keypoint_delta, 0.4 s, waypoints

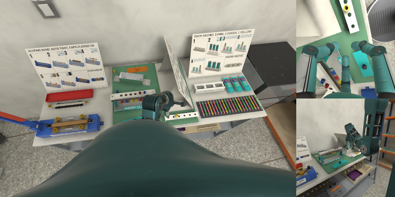R 88 684 302, 10 99 11, -68 15 -72, 30, tips 0 -24 152, 20 12 153, -21 12 153. Base. Head -7 62. Camera 823, 0 88 47, 100 0 0

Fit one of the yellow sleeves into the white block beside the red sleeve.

R576537492517501483505501482t500500501i500500500m500500500
